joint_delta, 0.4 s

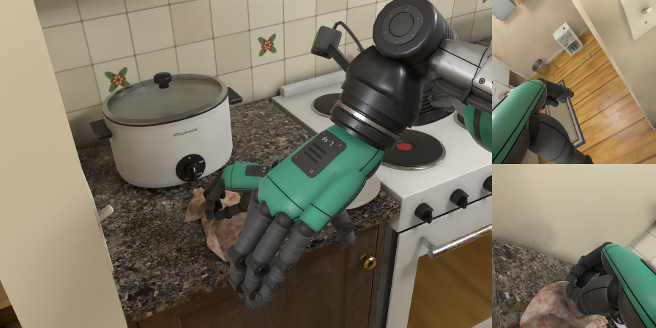R joints -37 56 25 132 -5 -61 72, 428 -467 92, 43 -31 -85, 71 -47 52, 0, tips 17 48 120, 21 61 126, 4 55 124, -12 52 122, -28 54 109. L joints 118 9 -86 84 -102 91 -106, 489 -86 332, 0 0 -100, -100 0 0, 96, tips 15 12 123, 21 -106 124, 4 -106 125, -13 -107 122, -28 -104 102. Torso joints 321. Camera 669 220 669, -34 -77 -54, -90 44 -6

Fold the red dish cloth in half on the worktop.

R529526482483522495502500t501513494i499485494m500496498r500500500 L500500500500500500500500
